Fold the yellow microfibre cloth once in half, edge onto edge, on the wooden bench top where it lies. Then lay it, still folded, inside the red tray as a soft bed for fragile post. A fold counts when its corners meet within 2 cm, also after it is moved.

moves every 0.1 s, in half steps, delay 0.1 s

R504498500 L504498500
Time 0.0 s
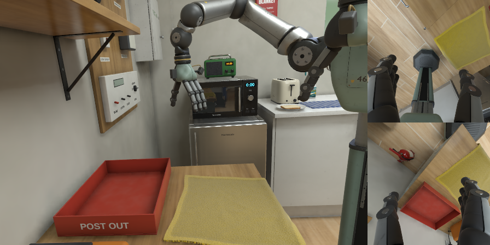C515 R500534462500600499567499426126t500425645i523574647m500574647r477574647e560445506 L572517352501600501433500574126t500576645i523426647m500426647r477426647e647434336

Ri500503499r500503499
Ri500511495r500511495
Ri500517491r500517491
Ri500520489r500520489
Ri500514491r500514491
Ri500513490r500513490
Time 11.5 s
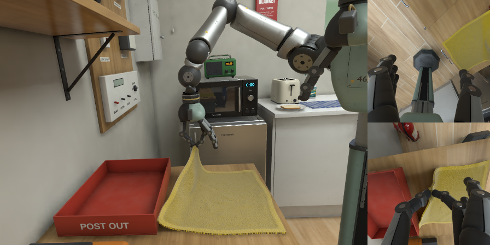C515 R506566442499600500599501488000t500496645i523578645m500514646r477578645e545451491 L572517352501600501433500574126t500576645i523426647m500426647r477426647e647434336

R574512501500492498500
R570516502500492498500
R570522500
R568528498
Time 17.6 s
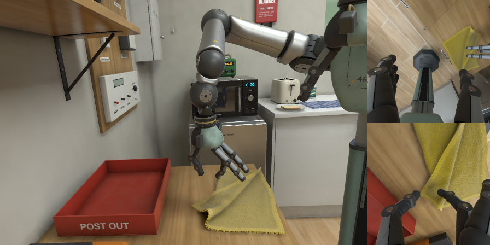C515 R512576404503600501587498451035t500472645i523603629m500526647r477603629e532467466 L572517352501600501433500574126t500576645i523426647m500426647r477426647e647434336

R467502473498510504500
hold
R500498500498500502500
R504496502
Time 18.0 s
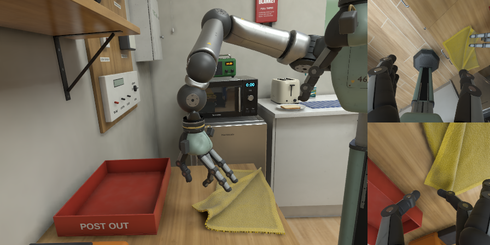C515 R504577398501600500584500445035t500472645i523603629m500526647r477603629e531468458 L572517352501600501433500574126t500576645i523426647m500426647r477426647e647434336

hold
R504510502500502500500
R505536506500508500500
R505550510500510500500
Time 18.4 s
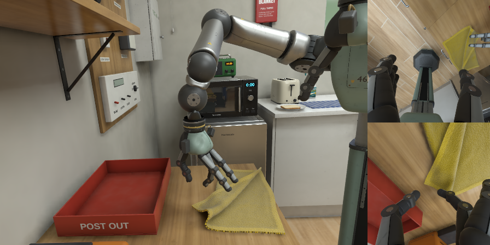C515 R505577398500600500583500445035t500472645i523603629m500526647r477603629e531468459 L572517352501600501433500574126t500576645i523426647m500426647r477426647e647434336

R505550510500508500500
R502542504500504502500
R504532502
R504520500
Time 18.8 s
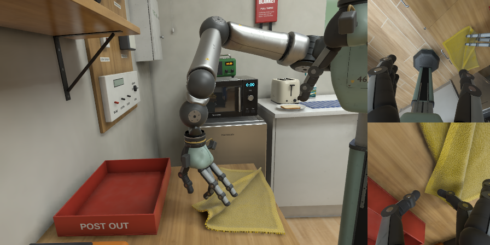C515 R505588400500600500580500440035t500472645i523603629m500526647r477603629e529474458 L572517352501600501433500574126t500576645i523426647m500426647r477426647e647434336

R504508500
hold
R502498502
hold
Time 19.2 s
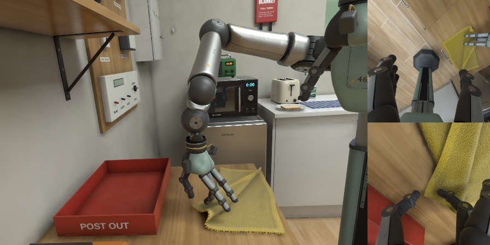C515 R505591400499600500580500440035t500472645i523603629m500526647r477603629e529476457 L572517352501600501433500574126t500576645i523426647m500426647r477426647e647434336

R502498500
R504500500
R504504500
R502504500
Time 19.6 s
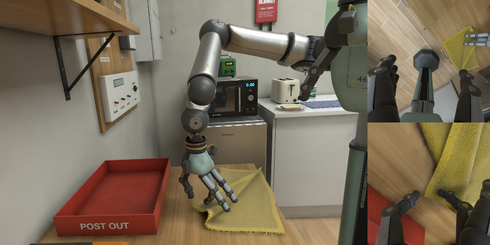C515 R505592400500600500580500440035t500472645i523603629m500526647r477603629e529476457 L572517352501600501433500574126t500576645i523426647m500426647r477426647e647434336

R502504500
R504502500
R504502500
R502504500
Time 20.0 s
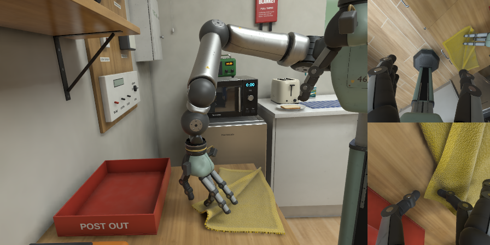C515 R505593400500600500580500440035t500472645i523603629m500526647r477603629e529476456 L572517352501600501433500574126t500576645i523426647m500426647r477426647e647434336

R502504500
R504502500
R504504500
hold
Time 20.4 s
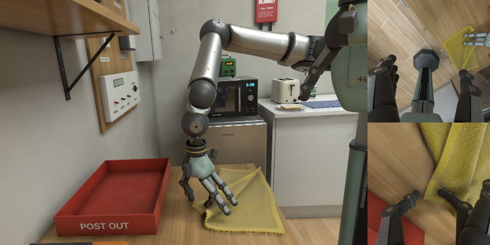C515 R505594400500600500580500440035t500472645i523603629m500525646r477603629e529476455 L572517352501600501433500574126t500576645i523426647m500426647r477426647e647434336

hold
R500502502m500502501
hold
hold
Rm500502501
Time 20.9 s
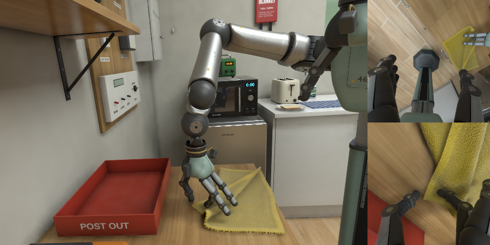C515 R505594400500600500580500440035t500472645i523603629m500526646r477603629e529476455 L572517352501600501433500574126t500576645i523426647m500426647r477426647e647434336

Rt500503500m500498500
Rt500505500m500496500
hold
Rt500505500
Rt500505500m500496501
Rt500505500
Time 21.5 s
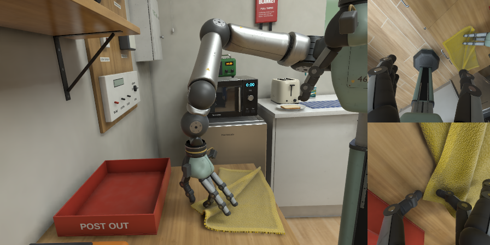C515 R505594399500600499580500440027t500477645i523603629m500523646r477603629e529476455 L572517352501600501433500574126t500576645i523426647m500426647r477426647e647434336

Rt500505500m500496500
Rt500505500m500495500
Rt500505500m500495500
Rt500505500
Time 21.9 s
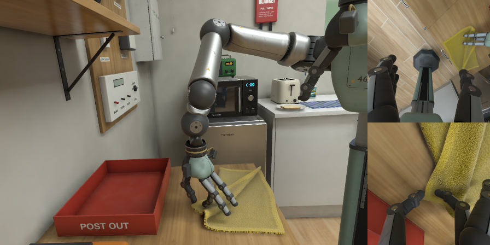C515 R505594399500600499580500440018t500483645i523603629m500519646r477603629e529476455 L572517352501600501433500574126t500576645i523426647m500426647r477426647e647434336

Rt500505500m500496500
R502504502t500505500m500496500
Rt500505500
Rt500505500m500497501
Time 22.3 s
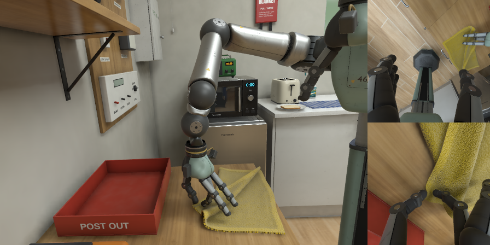C515 R505594399500600499580500440010t500488645i523603629m500516646r477603629e529476455 L572517352501600501433500574126t500576645i523426647m500426647r477426647e647434336

R502504504t500505500m500497501
Rt500505500m500496501
Rt500505500m500501501
Rt500506500m500502500
Rt500506500
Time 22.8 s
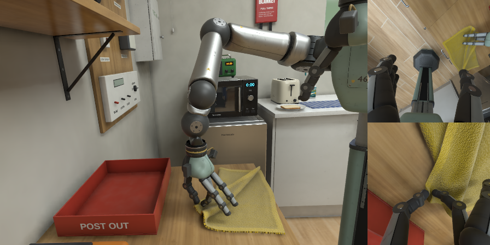C515 R505594399500600499580500440004t500493646i523603629m500514647r477603629e529476455 L572517352501600501433500574126t500576645i523426647m500426647r477426647e647434336

Rt500511494i500498502m500482493r500498502
R504504502t500521486i500494505m500466482r500494505
Rt500528479m500455470
R504502502i500494505m500458471r500494505
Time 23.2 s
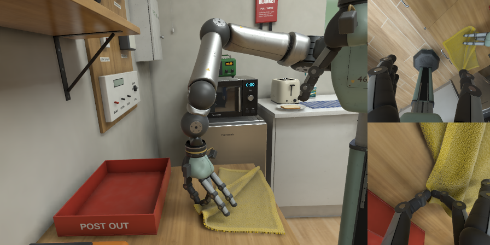C515 R505595399500600500580500440000t500496645i523600632m500512645r477600632e529476455 L572517352501600501433500574126t500576645i523426647m500426647r477426647e647434336

Ri500494505r500494505
Ri500493505r500493505
Ri500493505r500493505
Ri500493504r500493504
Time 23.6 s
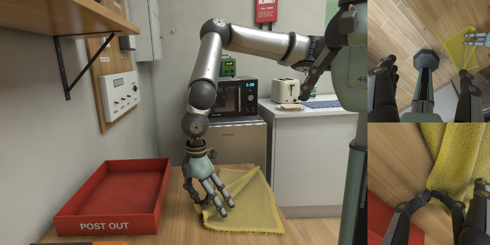C515 R505595399499600500580500440000t500496644i523592637m500511645r477592637e529476455 L572517352501600501433500574126t500576645i523426647m500426647r477426647e647434336

R504486500i500493504r500493504
R506468499i500493504r500493504
R516456495498506502500t500525482i500493504m500463474r500493504
R531450483496518504500i500494503r500494503
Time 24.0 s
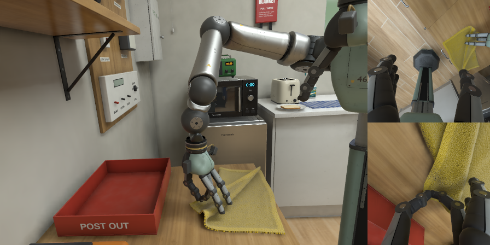C515 R505590399499600500580500440000t500498643i523585642m500508644r477585642e530474455 L572517352501600501433500574126t500576645i523426647m500426647r477426647e647434336

R544452474495522507500m500462473
R540466476494516505500i500497501r500497501
R523484488496506502500i500497501r500497501
hold
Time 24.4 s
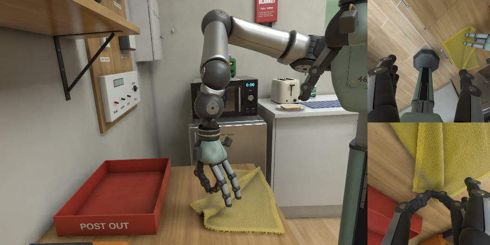C515 R513582395496600496572500430000t500498643i523579645m500509644r477579645e531469458 L572516352501600501433500574126t500576645i523426647m500426647r477426647e647434336

hold
R493498507500498498500t500523483i500501500m500464474r500501500
R483498514501496494500t500509492i500509496m500478487r500509496
R477496516501494494500t500486500i500514492m500503499r500514492
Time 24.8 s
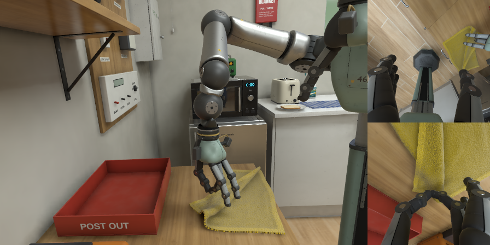C515 R511582396497600496572499431000t500498643i523578645m500509644r477578645e531469459 L572517352501600501433500574126t500576645i523426647m500426647r477426647e647434336

R477498516499492494500t500475502i500517489m500519503r500517489
R477500514499492494500t500475502i500515490m500522504r500515490
R479504512501494494500i500513490m500518503r500513490
R483512512502496496500t500490500i500508494m500508501r500508494
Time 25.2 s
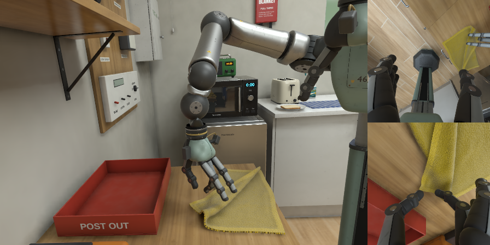C515 R506582399502600496576496435029t500477645i523597634m500524647r477597634e531469461 L572517352501600501433500574126t500576645i523426647m500426647r477426647e647434336

R491520507500498498500t500496500m500502500
R498524502t500499500
R502526500500500500500m500499500
R506524499t500501500
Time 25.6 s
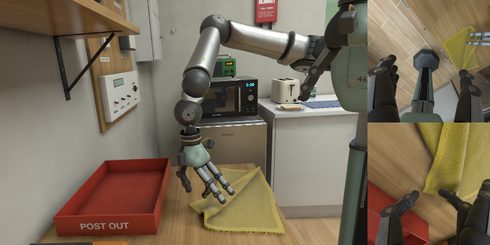C515 R503587400504600496577494436039t500471645i523603629m500528647r477603629e530472459 L572517352501600501433500574126t500576645i523426647m500426647r477426647e647434336

R504522500
R504514500
Rt500501500m500499500
hold
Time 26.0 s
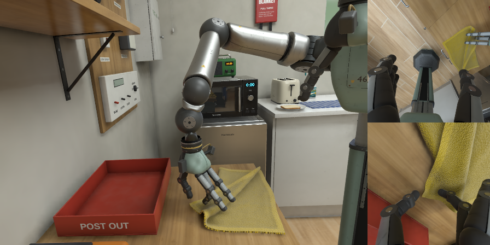C515 R504592400504600496577495436037t500471645i523602629m500527647r477602629e529475458 L572517352501600501433500574126t500576645i523426647m500426647r477426647e647434336

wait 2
R502502500
R502504500
R504504500
R504504500
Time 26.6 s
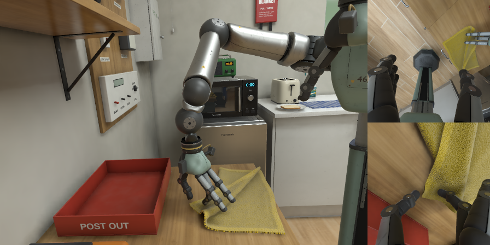C515 R504592400504600496577494436036t500472645i523602629m500526647r477602629e529475457 L572517352501600501433500574126t500576645i523426647m500426647r477426647e647434336

R504504502
R502504502
R504506502
R504506500 L504498500
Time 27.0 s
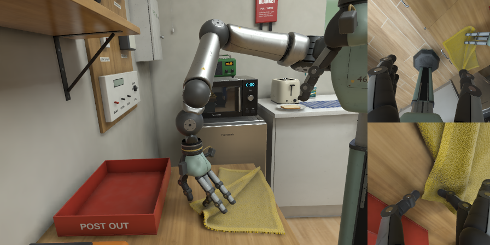C515 R504594400504600496577494436036t500472645i523602629m500526647r477602629e529476457 L572517352501600501433500574126t500576645i523426647m500426647r477426647e647434336

R504504500
R502504500
hold
hold
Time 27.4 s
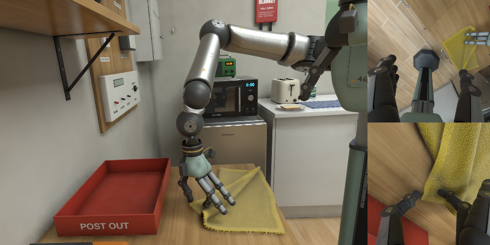C515 R504594400504600496577495436036t500472645i523602629m500526647r477602629e529476457 L572516352501600501433500574126t500576645i523426647m500426647r477426647e647434336

hold
Rt500503501m500496500
R504504500t500504500m500495500
Rm500495500
Rt500505500m500495500
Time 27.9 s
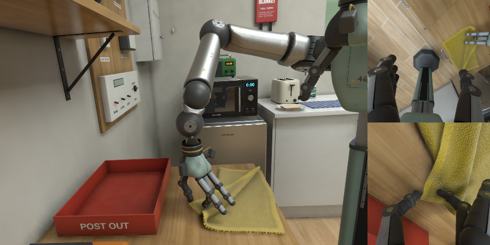C515 R504594400504600496576495436033t500473645i523602629m500524647r477602629e529476457 L572517352501600501433500574126t500576645i523426647m500426647r477426647e647434336

R504504500t500505500m500495500
Rt500505500m500495500
Rt500505500m500495500
Rt500505500m500495500
Rt500505500m500495500
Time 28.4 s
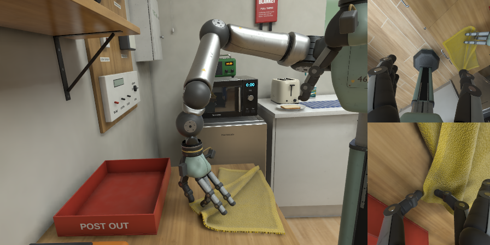C515 R504594400504600496577495436023t500477645i523602629m500518647r477602629e529476456 L572517352501600501433500574126t500576645i523426647m500426647r477426647e647434336

Rt500505500m500495500
Rt500505500m500495500
Rt500505500m500495500
Rt500505500m500495500
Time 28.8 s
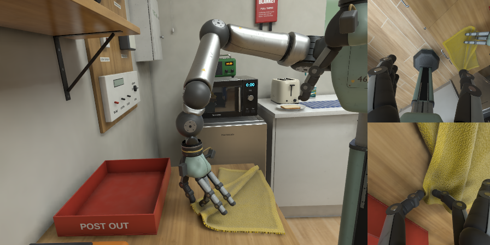C515 R504594400504600496577495436014t500482645i523602629m500514647r477602629e529476456 L572517352501600501433500574126t500576645i523426647m500426647r477426647e647434336

Rt500505500m500495500
Rt500505500m500495500
Rt500505500m500495500
Rt500506500m500495500
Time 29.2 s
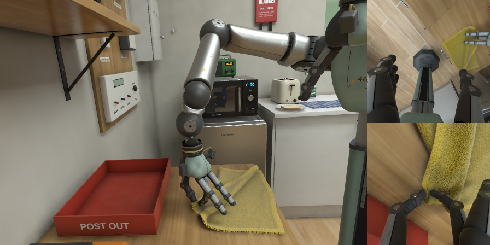C515 R504594400504600496577494436005t500486645i523602629m500510647r477602629e529476457 L572516352501600501433500574126t500576645i523426647m500426647r477426647e647434336

Rt500506500m500499500
Rt500507499m500500499
Rt500503499m500498499
R504506502t500513494i500499501m500480491r500499501
Rt500523486i500496504m500464478r500496504
Rt500531480i500493506m500454466r500493506
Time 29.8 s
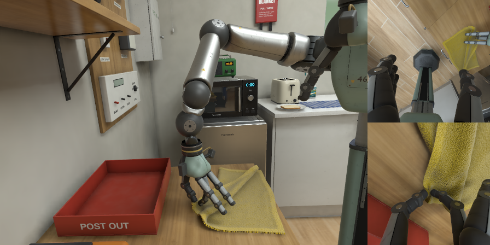C515 R504594400504600496577494436003t500489646i523602629m500510647r477602629e529476457 L572517352501600501433500574126t500576645i523426647m500426647r477426647e647434336

Ri500493506r500493506
Ri500493505m500456467r500493505
Ri500493505r500493505
hold
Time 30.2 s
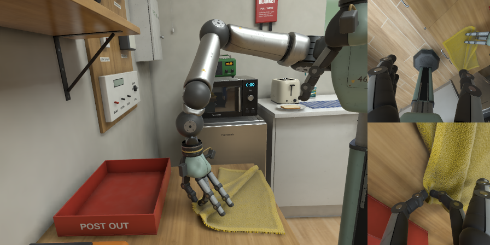C515 R504594400504600496577494436001t500490645i523595636m500509646r477595636e529476457 L572517352501600501433500574126t500576645i523426647m500426647r477426647e647434336

Ri500493504r500493504
Ri500494504r500494504
R502488500i500494503r500494503
R504472500i500495503r500495503
R514458495500506502500
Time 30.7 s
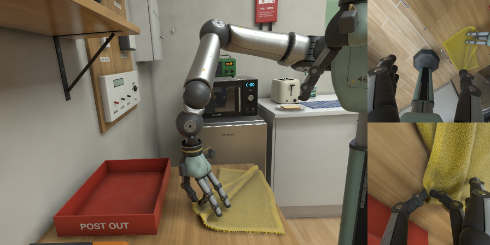C515 R504594400504600496577494436001t500490645i523586642m500509646r477586642e529476457 L572517352501600501433500574126t500576645i523426647m500426647r477426647e647434336

R529452485501514508500i500496502r500496502
R542454476499520512500i500498501r500498501
R550460471499522512500
R548468474497510510500i500498501r500498501
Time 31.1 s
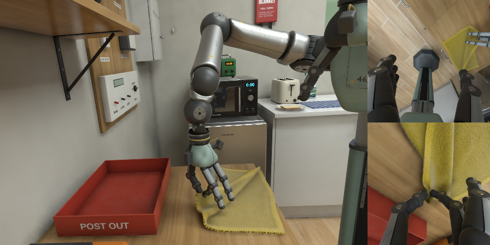C515 R509585397499600496571498429001t500490645i523581644m500509646r477581644e531470459 L572516352501600501433500574126t500576645i523426647m500426647r477426647e647434336

R542476476493488509500
R540482476491472507500
R540486476491468507500
R540488478491468507500
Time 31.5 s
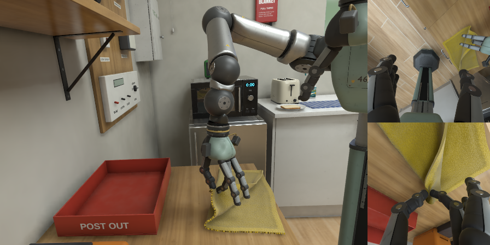C515 R518579391492599491574499433001t500490645i523580645m500509646r477580645e532466460 L572517352501600501433500574126t500576645i523426647m500426647r477426647e647434336

R544492476489468507500
R546498474489468507500
R546508474488468505500
R548516472488466503500
